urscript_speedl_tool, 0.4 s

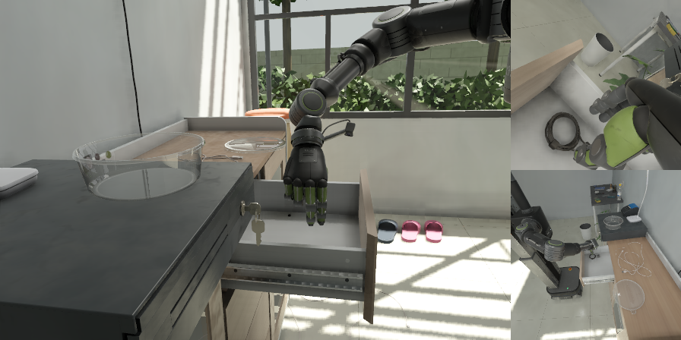R 104 296 685, 0 100 0, -14 0 -99, 45, tips 16 19 114, 26 79 114, 6 81 115, -12 47 63, -26 44 58. Camera 409, -1 29 96, 100 4 0

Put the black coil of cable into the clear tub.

speedl(in_tool([0.009, 0.004, 0.101, 0.00, 0.00, 0.00]), a=5)
rq_move(155)
set_thumb([0.004, 0.041, -0.006])
set_index([0.000, -0.018, 0.000])
set_middle([0.000, -0.020, -0.004])
set_ring([0.000, 0.000, 0.000])
set_little([0.001, 0.001, -0.004])
